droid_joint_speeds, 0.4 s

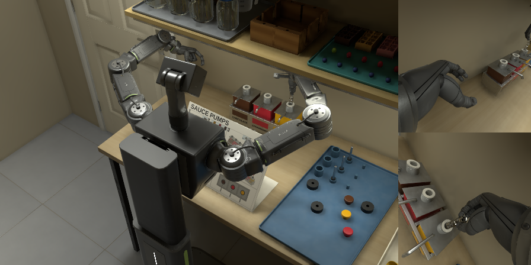R joints 106 36 -98 84 88 -59 27, 628 -117 258, -1 0 -100, 91 42 -1, 10, tips 12 26 104, 19 49 105, 5 47 105, -8 36 47, -18 35 43. L joints 99 66 -98 67 139 -63 -11, 580 359 243, -16 -62 -77, -97 26 0, 49, tips 13 -8 104, 20 -70 106, 5 -70 106, -8 -34 55, -18 -33 50. Torso joints 734. Base. Camera -767 -805 1391, 56 50 -66, 62 -78 -6

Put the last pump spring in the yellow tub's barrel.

[-0.03, 0.00, -0.01, 0.00, -0.03, 0.03, 0.01, 1.00, 0.000, 0.000, 0.000, 0.000, 0.000, 0.000, 0.000, 0.000, 0.000, 0.000, 0.000, 0.000, 0.000, 0.000, 0.000, 0.00, 0.00, 0.00, 0.00, 0.00, 0.00, 0.00, 0.39, 0.000, 0.000, 0.000, 0.000, 0.000, 0.000, 0.000, 0.000, 0.000, 0.000, 0.000, 0.000, 0.000, 0.000, 0.000, 0.000, 0.000, 0.000, 0.000]
